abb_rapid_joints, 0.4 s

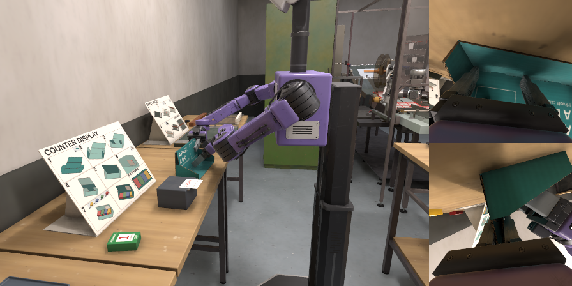R joints 71 61 80 84 2 -64 -89, 519 -192 960, 7 93 -37, -100 9 3, 19. L joints 54 -8 90 77 -22 97 -124, 490 -172 904, 72 -8 -69, 10 99 0, 91. Torso joints 835. Base. Camera 178 1159 1374, 16 -95 -27, -99 -16 -3
T_ROB_R: MoveAbsJ [70.9,60.9,80.5,83.9,1.5,-63.9,-89.0], vmax, fine, tool0;
T_ROB_R: g_MoveTo 19.3;
T_ROB_L: MoveAbsJ [53.6,-8.3,89.5,76.9,-21.9,96.9,-123.6], vmax, fine, tool0;
T_ROB_L: g_MoveTo 90.6;
Set_torso [835.1];
Set_base [0.0,0.0,0.0];

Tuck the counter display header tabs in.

T_ROB_R: MoveAbsJ [70.5,60.7,80.2,83.8,1.7,-64.6,-88.8], vmax, fine, tool0;
T_ROB_R: g_MoveTo 10.2;
T_ROB_L: MoveAbsJ [53.6,-9.3,90.8,72.3,-21.3,94.4,-123.2], vmax, fine, tool0;
T_ROB_L: g_MoveTo 90.4;
